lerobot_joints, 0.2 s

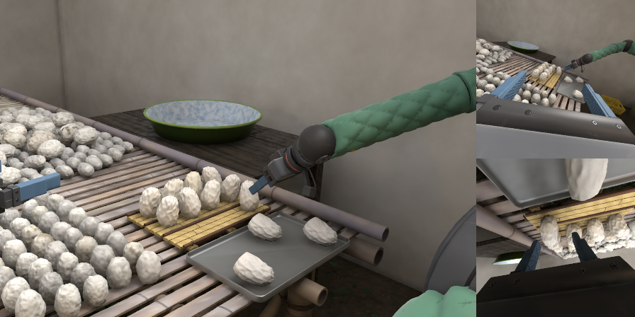R joints 99 34 -115 102 -135 45 -105, 905 -54 107, 67 23 -70, -33 95 0, 62. L joints 5 48 26 112 116 -65 136, 668 517 305, 58 -81 -7, -81 -58 1, 110. Torso joints 580. Camera -47 557 561, 83 -46 -32, -48 -88 4
{"right_j1.pos": 98.8, "right_j2.pos": 34.0, "right_j3.pos": -114.9, "right_j4.pos": 102.3, "right_j5.pos": -134.6, "right_j6.pos": 45.2, "right_j7.pos": -105.4, "right_grip.pos": 57, "left_j1.pos": 5.0, "left_j2.pos": 47.9, "left_j3.pos": 26.0, "left_j4.pos": 111.8, "left_j5.pos": 115.9, "left_j6.pos": -65.4, "left_j7.pos": 135.9, "left_grip.pos": 100, "t1.pos": 580.1}

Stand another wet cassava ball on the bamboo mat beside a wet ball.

{"right_j1.pos": 98.7, "right_j2.pos": 35.7, "right_j3.pos": -114.3, "right_j4.pos": 110.1, "right_j5.pos": -138.2, "right_j6.pos": 49.2, "right_j7.pos": -101.7, "right_grip.pos": 61, "left_j1.pos": 5.1, "left_j2.pos": 47.9, "left_j3.pos": 25.9, "left_j4.pos": 111.6, "left_j5.pos": 115.9, "left_j6.pos": -65.4, "left_j7.pos": 135.8, "left_grip.pos": 100, "t1.pos": 580.2}
